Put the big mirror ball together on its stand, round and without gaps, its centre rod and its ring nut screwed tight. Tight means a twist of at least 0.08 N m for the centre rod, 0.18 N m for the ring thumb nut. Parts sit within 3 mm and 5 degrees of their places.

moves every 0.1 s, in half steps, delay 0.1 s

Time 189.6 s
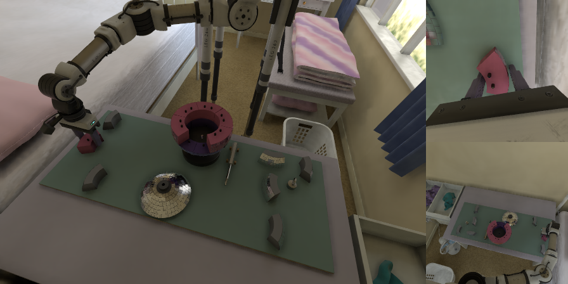C550 R397647366499600500403499526049e439567444

R500500500500500500497
hold
R500500500500500500497
hold
R500500500500500500497
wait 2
R502494500
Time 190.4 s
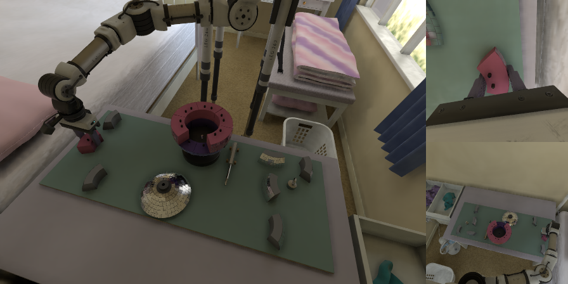C550 R397647366499600500403499526044e439567444

R502484500
R502466498
R501448496
R509426494500498500500
R519414495500494500500
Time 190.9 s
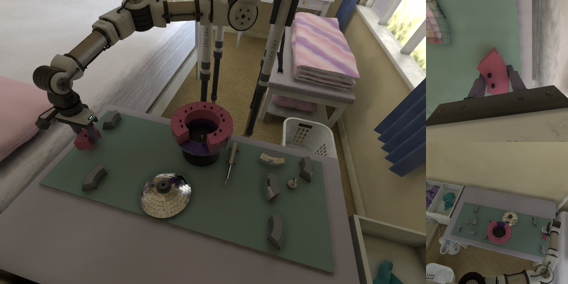C550 R398639365499600500403499526044e439564444

R539424492500482500500e499462516
R557442487500470498500e498474514
R570458482502464498500e499480508
R573458478502462500500
R577466477500462500500
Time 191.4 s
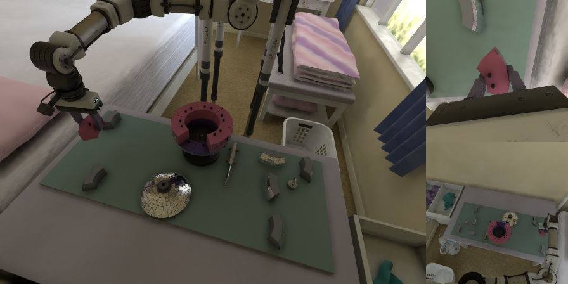C550 R410623362500600500400500505044e438555448

R577462473500460500500
R577460477500462498500
R581460477500462498500
R581462477500462498500
R579464475500460500500
